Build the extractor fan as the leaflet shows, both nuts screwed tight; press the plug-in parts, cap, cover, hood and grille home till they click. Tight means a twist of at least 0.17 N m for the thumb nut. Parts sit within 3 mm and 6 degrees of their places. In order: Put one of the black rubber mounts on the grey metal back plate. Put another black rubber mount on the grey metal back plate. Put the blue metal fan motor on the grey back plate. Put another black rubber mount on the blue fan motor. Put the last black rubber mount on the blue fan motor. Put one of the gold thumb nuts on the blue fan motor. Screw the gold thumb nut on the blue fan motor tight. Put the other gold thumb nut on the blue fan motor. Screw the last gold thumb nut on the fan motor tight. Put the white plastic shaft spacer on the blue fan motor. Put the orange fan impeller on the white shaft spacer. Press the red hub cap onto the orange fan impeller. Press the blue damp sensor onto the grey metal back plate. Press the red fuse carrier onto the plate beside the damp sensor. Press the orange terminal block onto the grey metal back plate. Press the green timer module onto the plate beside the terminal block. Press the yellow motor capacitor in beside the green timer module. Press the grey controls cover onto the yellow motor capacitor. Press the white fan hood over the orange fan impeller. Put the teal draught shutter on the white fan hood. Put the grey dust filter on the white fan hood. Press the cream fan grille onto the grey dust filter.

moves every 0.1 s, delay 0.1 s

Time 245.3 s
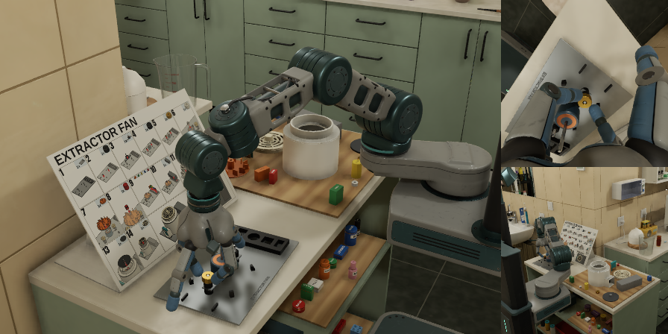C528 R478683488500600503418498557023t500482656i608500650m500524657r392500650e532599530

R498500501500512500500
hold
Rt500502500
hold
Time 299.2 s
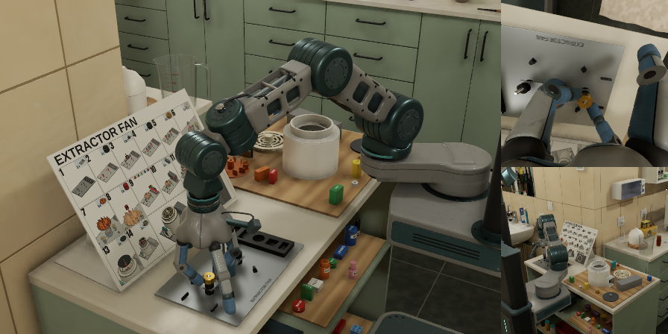C528 R478685489500600500409500458019t500481657i610500649m500519657r391500650e532595529

R500500499500512500500
R500500499500522500500i495500503r504500502
R500500499500526500500i494500503r505500503
R500499499500527500500i494500503r505500503
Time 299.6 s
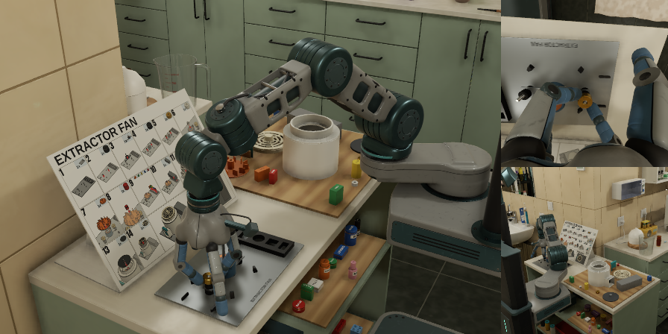C528 R478685489500600500403500474019t500481657i604500653m500519657r396500653e532594529

R500499499499527500500
R499500499499527500500
R499500499500527501500
R499499499500527501500e500501500
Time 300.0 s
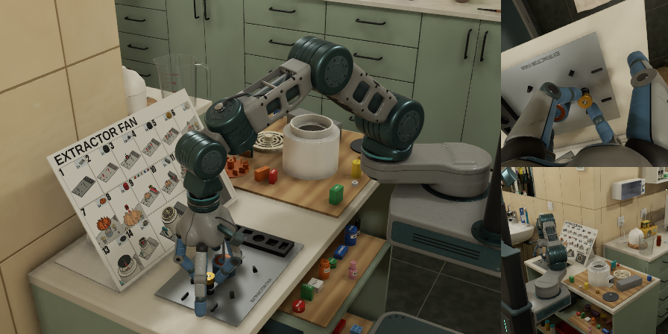C528 R478685489501600500401501514019t500481657i598500655m500519657r400500655e532594528

R499499499500527500500
R499500500500527500500
R498500499500527500500
R502500499500495500500m500489494r500500499
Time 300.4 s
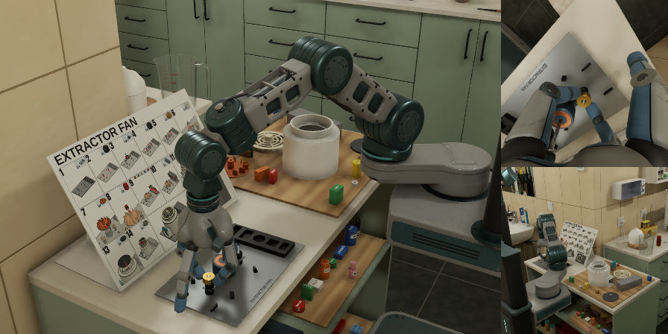C528 R477685489500600500413500549019t500477659i598500655m500515655r400500655e532594529

Rm500493496
Rt500513494r501500500
Rr502500501
Rt500511495
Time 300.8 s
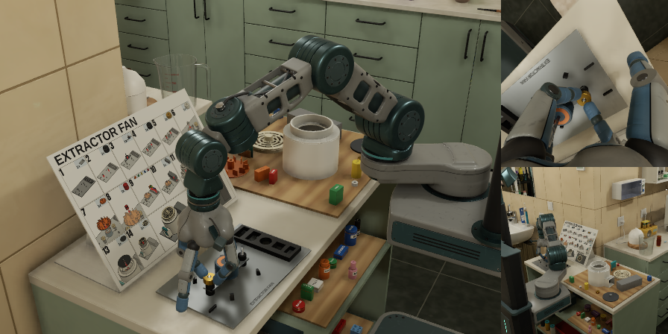C528 R478685489500600500410500543012t500481658i598500655m500511653r401500655e532593529

R500500500500500500500m500490495
hold
Rm500488494
hold
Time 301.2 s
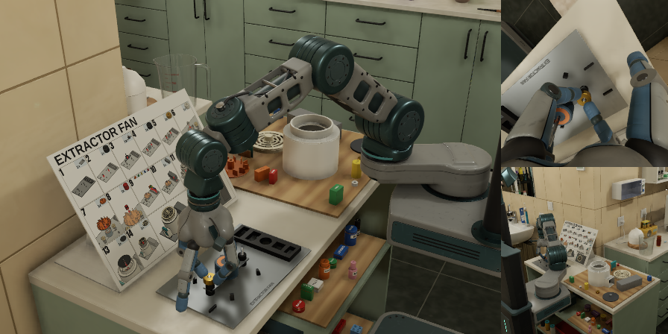C528 R478684489500600500410500544011t500480658i598500655m500510653r403500656e532593529

R500500500
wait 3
Rt500509496m500490494
Rt500504499m500496498
Rt500499500m500501500
Rt500497499m500503500
Rt500496499m500505500
Rt500495499i511500494m500509502r489500494
Rt500497500i518500490m500512504r485500491
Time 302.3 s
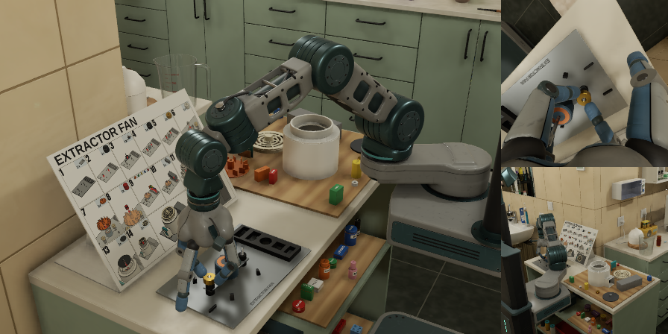C528 R478684489500600500410500544019t500476657i598500655m500514653r402500656e532593529

Rt500499500i518500489r483500489
Ri514500490r486500490
Ri508500493m500502501r490500493
Ri506500495m500501501r493500495
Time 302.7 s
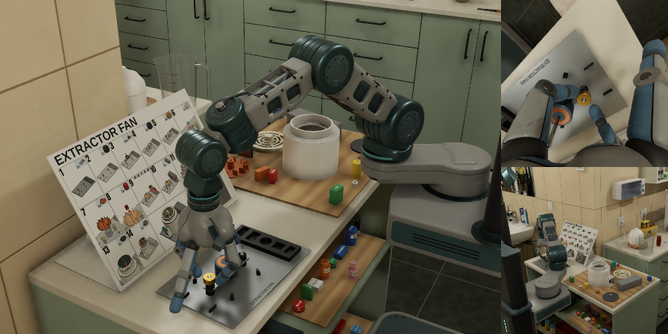C528 R478684489500600500410500544031t500474657i618500643m500524656r384500644e532593529

Ri504500496r495500496
Ri503500497r496500497
hold
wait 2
R500500500500498500500
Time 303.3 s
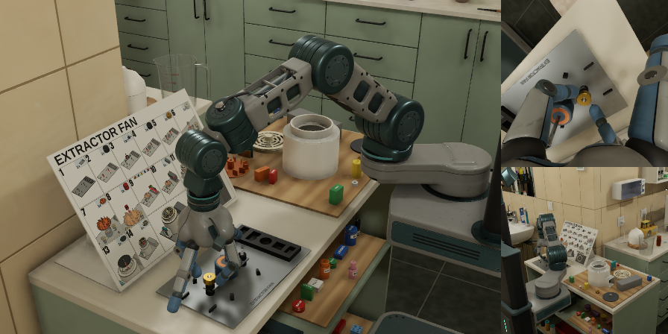C528 R478684489500600500410500544032t500474657i623500639m500525657r376500638e532593529

R500502499500485500500
R499503499500470500500
R499503499500462500500
R500502499500461500500
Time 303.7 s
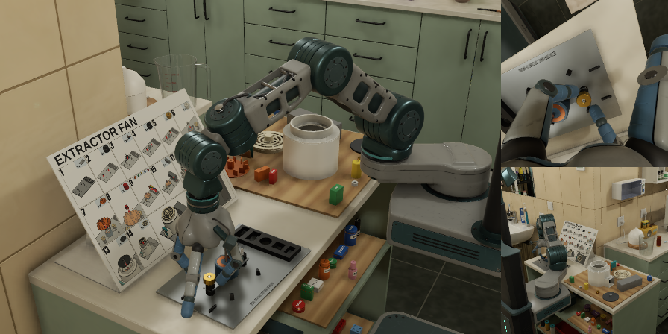C528 R478685489500600500401500516032t500474657i624500639m500525657r376500638e532594529

R500501499500461500500
R500501500500464500500
R500501500500477500500
hold
